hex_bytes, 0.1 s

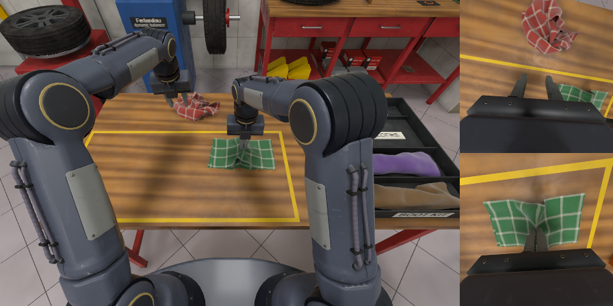R 47 563 472, 0 100 0, 100 0 -1, 2. L -172 464 574, 0 97 25, 100 -3 9, 39. Base. Head 0 52. Camera 617, 0 79 61, 100 0 0

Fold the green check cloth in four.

7FD80A77B800800800F8D800800800800800800A57800800800800800
